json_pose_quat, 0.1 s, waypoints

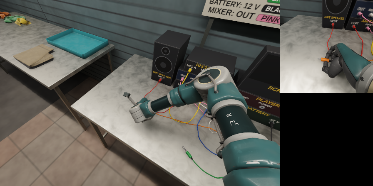R 605 -15 7, 39 36 -85, 68 -74 0, 1, tips 18 34 107, 20 56 108, 7 44 64, -10 41 57, -21 40 52. Base. Camera 133 -6 651, 67 -3 -74, -5 -100 0
{"arm": {"position": [0.605, -0.015, 0.007], "rotation": [0.099, -0.896, -0.349, -0.256], "gripper": 0.001, "thumb": [0.018, 0.034, 0.107], "index": [0.020, 0.056, 0.108], "middle": [0.007, 0.044, 0.064], "ring": [-0.010, 0.041, 0.057], "little": [-0.021, 0.040, 0.052]}, "base": [0.000, 0.000, 0.000]}

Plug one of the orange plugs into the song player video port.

{"arm": {"position": [0.607, 0.032, 0.051], "rotation": [0.115, -0.875, -0.398, -0.249], "thumb": [0.019, 0.050, 0.097], "index": [0.022, 0.040, 0.098], "middle": [0.007, 0.044, 0.063], "ring": [-0.010, 0.042, 0.056], "little": [-0.021, 0.041, 0.052]}, "base": [0.000, 0.000, -0.001]}
